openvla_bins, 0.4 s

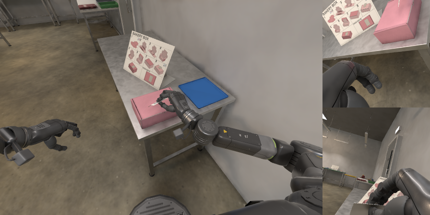R -3 -26 559, -65 -4 75, -10 -99 -14, 0, tips 15 42 123, 24 50 124, 6 57 125, -10 43 56, -22 42 51. L -346 126 491, 3 61 79, -39 73 -56, 41, tips 15 -19 125, 24 -75 125, 6 -75 126, -10 -40 66, -21 -40 59. Base. Head -12 46. Camera 1402, 0 -67 -74

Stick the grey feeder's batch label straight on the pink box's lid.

127 128 128 128 128 128 0 128 128 128 128 128 128 128 128 128 128 128 128 128 128 128 127 128 128 128 128 128 110 128 128 128 128 128 128 128 128 128 128 128 128 128 128 128 129 117 130 128 128
